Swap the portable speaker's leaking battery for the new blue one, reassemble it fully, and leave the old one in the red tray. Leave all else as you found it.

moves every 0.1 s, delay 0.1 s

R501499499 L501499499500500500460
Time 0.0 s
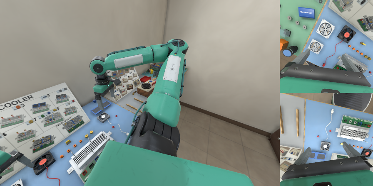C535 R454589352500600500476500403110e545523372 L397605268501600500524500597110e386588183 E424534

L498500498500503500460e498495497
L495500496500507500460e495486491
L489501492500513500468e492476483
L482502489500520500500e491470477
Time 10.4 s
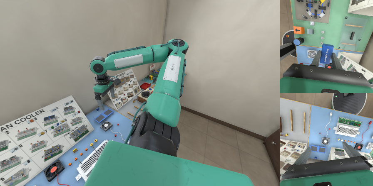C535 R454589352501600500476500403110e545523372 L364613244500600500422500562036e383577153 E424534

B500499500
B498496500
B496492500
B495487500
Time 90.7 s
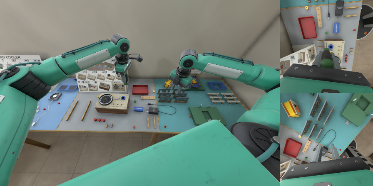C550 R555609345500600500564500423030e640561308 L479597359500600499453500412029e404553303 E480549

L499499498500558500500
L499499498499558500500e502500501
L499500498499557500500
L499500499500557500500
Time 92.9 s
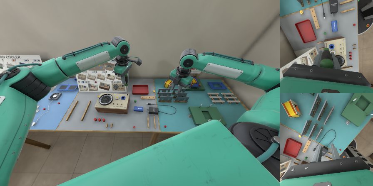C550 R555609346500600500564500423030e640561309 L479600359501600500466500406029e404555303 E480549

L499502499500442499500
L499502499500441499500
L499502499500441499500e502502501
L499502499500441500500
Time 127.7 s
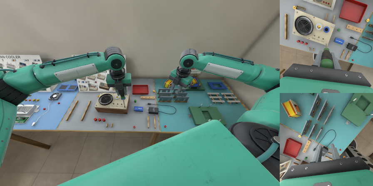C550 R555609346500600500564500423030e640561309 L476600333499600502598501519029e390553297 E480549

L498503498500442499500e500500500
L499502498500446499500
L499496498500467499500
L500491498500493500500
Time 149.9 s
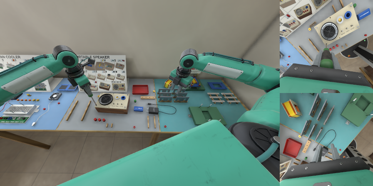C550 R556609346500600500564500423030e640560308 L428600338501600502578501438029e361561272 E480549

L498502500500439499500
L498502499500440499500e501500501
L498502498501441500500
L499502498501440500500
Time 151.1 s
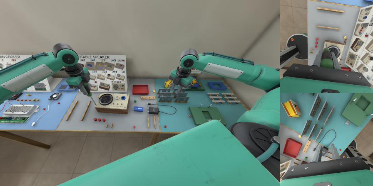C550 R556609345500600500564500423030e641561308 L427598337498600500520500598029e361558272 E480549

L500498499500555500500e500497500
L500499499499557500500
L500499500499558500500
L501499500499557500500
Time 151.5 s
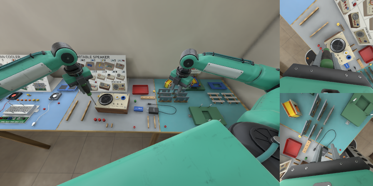C550 R556609346500600500564500423030e641561308 L427597337499600501581500559029e361557272 E480549

L501499499500557500500
L501499498500558500500e500500500
L501499498500557500500
L501499498500557500500
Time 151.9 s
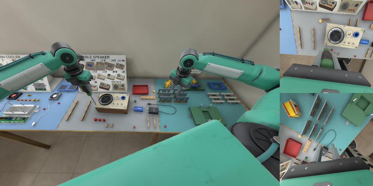C550 R556609346500600500564500423030e641561308 L427597338500600502597500477029e361558272 E480549

L500500498499557500500
L500499498499557500500e500500500
Re499499502 L500499497500557500500
L500499497500557500500e499499499
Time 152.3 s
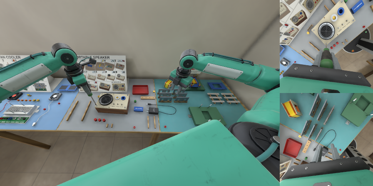C550 R556610345500600500564500423030e641561308 L428599337502600501547500412029e361560271 E480549

Re498505502 L500500497500558500500
L500498498500558500500
L499500497500557500500
L498498498500557500500e500499500
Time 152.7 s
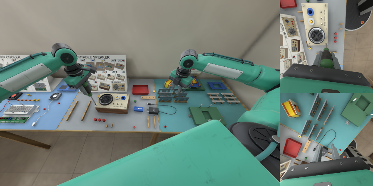C550 R556610345500600500564500423030e640561308 L428598337502600499464500407029e361560272 E480549

L498500498500558500500
L498500498500558500500
L499501498500557500500
L499500499500553500500
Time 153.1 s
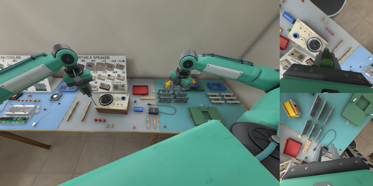C550 R556610346500600500564500423030e641561308 L427599336501600498406500467029e361561272 E480549

L499499499500534500500
L499499498500513500500
hold
L499499499500500500500
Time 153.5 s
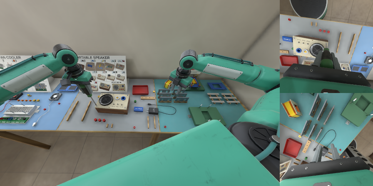C550 R556610346500600500564500423030e640561308 L427599336500600498400500508029e361561272 E480549

hold
hold
L500500498
L500502499
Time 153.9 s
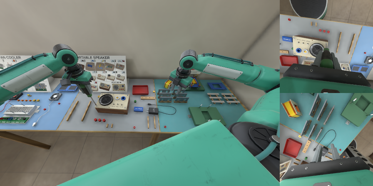C550 R556610346500600500564500423030e641561308 L427599336500600498400500508029e361561272 E480549

L499505499
L500507499500496500500
L500505499500476500500
L501502498500455500500
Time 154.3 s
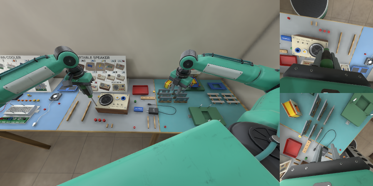C550 R556610346500600500564500423030e640561308 L427601337500600498400500493029e361563272 E480549

L501502499500445500500
L501502499500442500500e500501500
L501502499501442499500
L501502499501441499500
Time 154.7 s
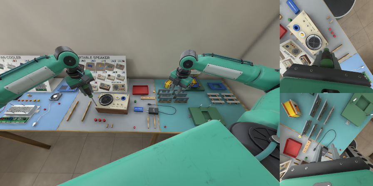C550 R556611346500600500564500423030e640561308 L428601337501600499431500428029e362563272 E480549

L500502500500442499500e500501500
L500502500500441499500
L500502500501441499500
L500502500501442500500
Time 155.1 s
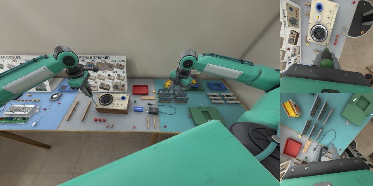C550 R556610346500600500564500423030e640561308 L428601337502600500510500401029e361563272 E480549

L499502500501442499500
L499502500501441499500e500501500
L499502500501441499500
L499502500501441499500
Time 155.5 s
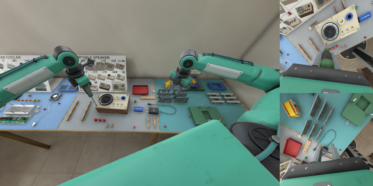C550 R556610346500600500564500423030e640561308 L428601338501600502582500443029e361563272 E480549

L498502500501442499500
L498502499501442499500e501503500
L498502499501442500500
L498502499501441500500
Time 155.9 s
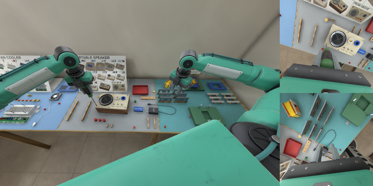C550 R556611346500600500564500423030e640562308 L427602338499600502597500525029e362565272 E480549

L498502499501441500500e501504501
L498502498501442500500
L499502498501441500500e499495500
L499501497501446500500e497487498
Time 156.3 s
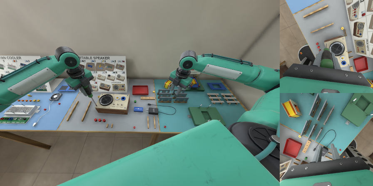C550 R556611346500600500564500423030e640561308 L427602338498600500544501590029e362566273 E480549

L499496498501467500500
L499491499501493500500
L499490499500523500500
L500494499500546500500e500496500
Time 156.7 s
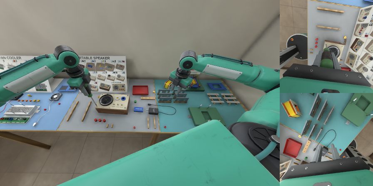C550 R556611346500600500564500423030e641561308 L427600337498600500511500599029e362562272 E480549

Re499503502 L500498500499556500500e500497500
L500499500499557500500
L501499500499558500500
L501498499500557500500
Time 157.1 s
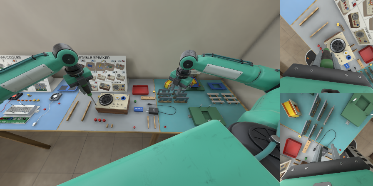C550 R556610345500600500564500423030e641561308 L427599338499600501581500559029e361560272 E480549

L501499498500557500500e499498499
L501499498500557500500
L501499498499558500500
L501499498499557500500
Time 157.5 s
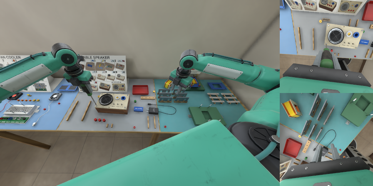C550 R556610346500600500564500423030e641561308 L427598338500600502597500478029e361560272 E480549

L500499498500557500500
L500499498500557500500e500499500
L500500497500558500500
L500499497500558500500
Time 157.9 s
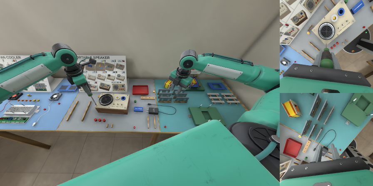C550 R556610346500600500564500423030e641561308 L428599337502600501547500412029e361561272 E480549

L500499497500557500500
L499499498500558500500
L499500498500558501500e501499501
Re499500502 L499499498500557501500
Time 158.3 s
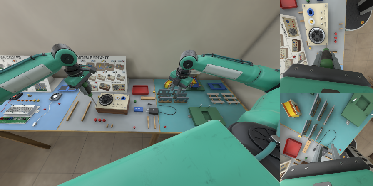C550 R556611345500600500564500423030e641561308 L428600337502600499454500411029e361562272 E480549

L499499497500558500500e501499501
Re499504502 L498501498499558500500
L498499499500557500500e501498501
Re498507502 L498501498499554500500
